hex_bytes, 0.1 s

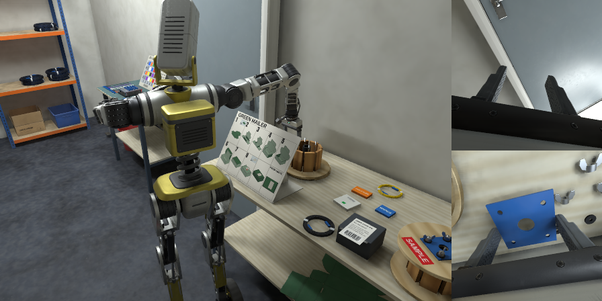R 355 758 1620, 10 99 8, -60 0 80, 88. L -157 415 1582, 58 0 82, -67 -57 47, 62. Base. Camera 1620, -1 46 89, 100 2 0

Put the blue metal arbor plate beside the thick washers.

7917538217FC7F67EC4B08008008008008008006EC800800800
